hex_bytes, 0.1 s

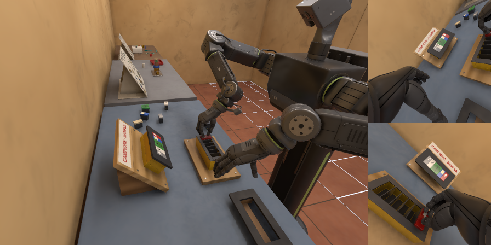R 109 449 668, 0 100 0, -97 0 -26, 9, tips 13 28 105, 20 50 105, 6 50 105, -8 34 55, -18 33 50. L 154 368 371, 0 100 0, 99 0 -15, 81, tips 13 10 103, 18 -89 104, 3 -90 105, -11 -90 102, -24 -88 86. Base. Camera 539, 2 51 86, 100 -4 0

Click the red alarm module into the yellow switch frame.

77B82179C80080080073C7FC7DA7FA7FA82080080E8367FC8008008008008008008038037FD800800800000800800800800800800800800800800800800800800800800800800
